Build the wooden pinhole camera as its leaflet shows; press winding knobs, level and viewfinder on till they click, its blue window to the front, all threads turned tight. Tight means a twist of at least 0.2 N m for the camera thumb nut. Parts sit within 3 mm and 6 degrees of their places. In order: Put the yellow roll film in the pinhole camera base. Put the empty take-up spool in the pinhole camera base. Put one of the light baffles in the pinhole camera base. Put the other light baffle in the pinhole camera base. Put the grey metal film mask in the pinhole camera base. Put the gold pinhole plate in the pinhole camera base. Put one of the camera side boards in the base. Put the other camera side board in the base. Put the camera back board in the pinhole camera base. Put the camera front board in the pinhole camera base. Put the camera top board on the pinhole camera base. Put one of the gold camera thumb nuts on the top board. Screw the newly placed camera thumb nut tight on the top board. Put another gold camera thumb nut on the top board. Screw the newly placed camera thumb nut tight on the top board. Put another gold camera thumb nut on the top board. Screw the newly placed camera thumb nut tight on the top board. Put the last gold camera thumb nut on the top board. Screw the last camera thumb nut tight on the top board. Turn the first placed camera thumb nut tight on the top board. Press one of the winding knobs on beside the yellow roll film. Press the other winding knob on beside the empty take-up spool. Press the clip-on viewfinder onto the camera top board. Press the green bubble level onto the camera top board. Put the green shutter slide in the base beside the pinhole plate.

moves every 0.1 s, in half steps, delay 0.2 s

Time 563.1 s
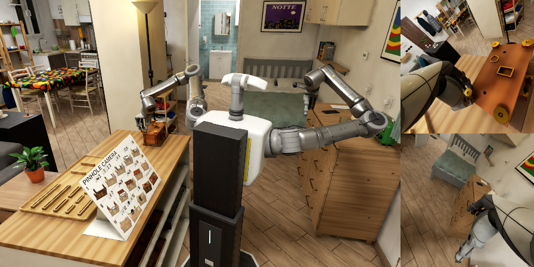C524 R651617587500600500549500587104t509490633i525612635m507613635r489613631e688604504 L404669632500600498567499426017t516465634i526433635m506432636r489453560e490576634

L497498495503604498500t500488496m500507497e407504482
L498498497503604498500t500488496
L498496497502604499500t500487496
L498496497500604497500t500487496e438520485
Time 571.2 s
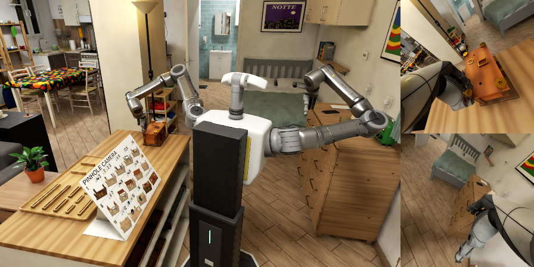C524 R651617587500600500549500587104t509490633i525612635m507613635r489613631e688603504 L404669632500600500508500400018t516467634i526433636m507432635r489453560e468576630

L502498496500414500500t500501500i500499500m500499500
L503498498498398501500t500503500i500497500m500497500e607500518
L504498499498394501500t499504500i499495500m500496500r500501503
L503498498498398501500i499496499r500501506e601496505
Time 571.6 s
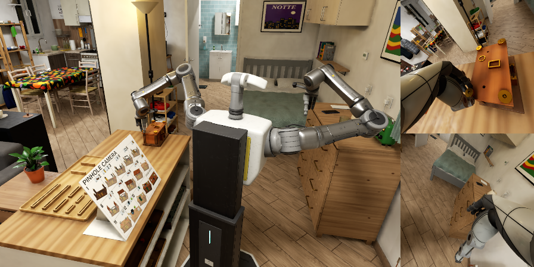C524 R650617587500600500549500587104t509490633i525612635m507613635r489613631e688603504 L403669632501600500551500414022t515468634i527430636m507430636r489453560e477575632

L503498498498406501500i499499500m500500499r500501506
L500496500500420503500i500501500m500501500r500501506
L498496501498432504500r500502504e576556518
L500498503498436504500r500502504
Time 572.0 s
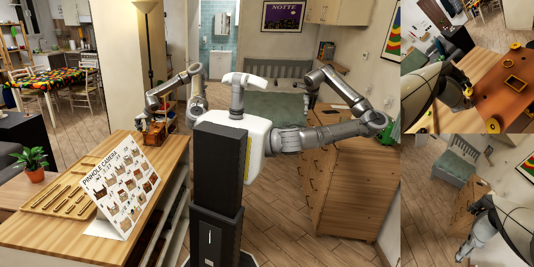C524 R651617587500600500549500587104t509490633i525612635m507613635r489613631e688603504 L404669632502600501594498466029t515471634i525426636m507427635r489455567e494574633

L500500503497432502500
L500502503498422501500
L500502500497410500500
L498502497497400500500e495632513
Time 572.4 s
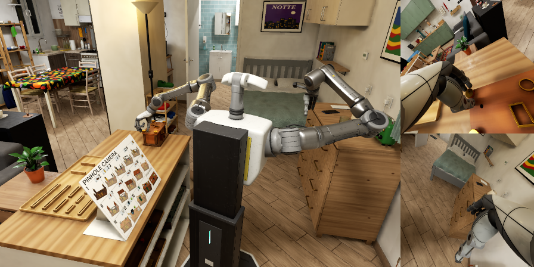C524 R651617587500600500549500587104t509490633i525612635m507613635r489613631e688603504 L404669633501600501599499513028t515472634i526427636m507428636r489457571e509591637

L497500495497402500500
L498498497497434500500e466542507
hold
L500498497
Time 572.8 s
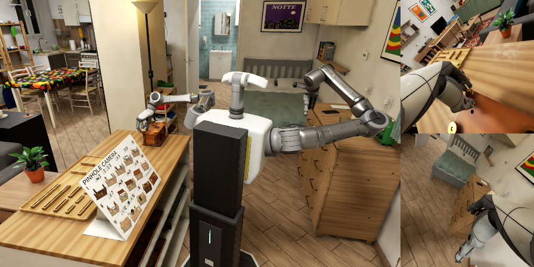C524 R651617587500600500549500587104t509490633i525612635m507613635r489613631e688603504 L404669633500600501570500571028t515472634i526427636m507428636r489457571e509617641

L500498497500500500500
hold
hold
hold
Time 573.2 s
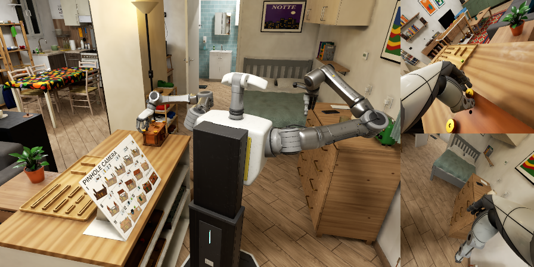C524 R651617587500600500549500587104t509490633i525612635m507613635r489613631e688603504 L404669633500600500566500575028t515472634i526427636m507428636r489457571e507618641

hold
L499498498t501496500i500505500m500504500
Lt501494500i500506500m500506500
L499498498i500507500m500506500
Lt500498500i500507500m500506500
L500498500t501493498i499504498m500504498
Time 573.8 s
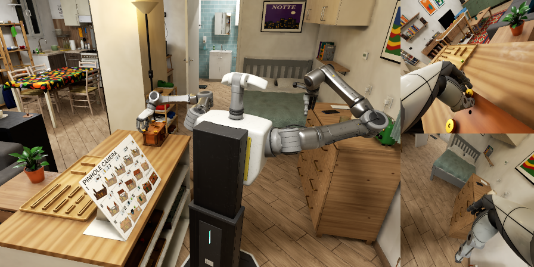C524 R651617587500600500549500587104t509490633i525612635m507613635r489613631e688603504 L404669633500600500566500575021t515468634i526431636m507431636r489457571e507618641

L500498500t502480493i498509496m499509495r500499497
Lt504468487i497515493m499514492r500500497
Lt504467486i497517494m499516492r500500497
Lt503468486r500500497
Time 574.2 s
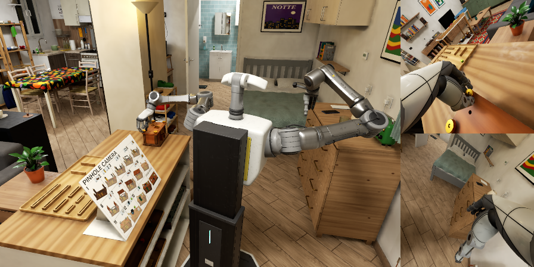C524 R651617587500600500549500587104t509490633i525612635m507613635r489613631e688603504 L404669633500600500566500575016t516466634i526434635m507433635r489456570e507618641

Lt503468487r500500497
Lt503468486r500500497
Lt502475491i498514495m499513494r500499497
Lt502477492i498512496m499512495r500499497
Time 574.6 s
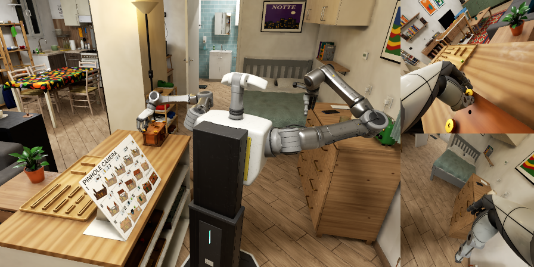C524 R651617587500600500549500587104t509490633i525612635m507613635r489613631e688603504 L404669633500600500566500575016t516465634i525434636m507433635r489456566e507618641

Lt502477492r500499497
Lt502477492
Lt502477492r500499498
Lt501477492
